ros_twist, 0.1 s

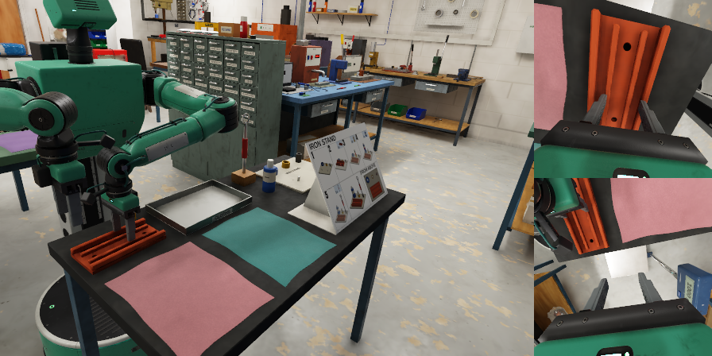R 577 -298 1028, -1 -1 -100, 100 -2 -1, 56. L 464 -132 859, -1 0 -100, -100 -4 1, 59. Base. Camera 1272 -530 1404, -57 72 -40, 77 64 6

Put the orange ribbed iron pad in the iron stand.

right_twist: {linear: {x: 0.000, y: 0.000, z: 0.000}, angular: {x: 0.00, y: 0.00, z: 0.00}}
right_gripper: {position: 0.056}
left_twist: {linear: {x: 0.023, y: -0.037, z: 0.022}, angular: {x: 0.00, y: 0.00, z: 0.00}}
left_gripper: {position: 0.059}
cmd_vel: {linear: {x: 0.000, y: 0.000}, angular: {z: 0.00}}
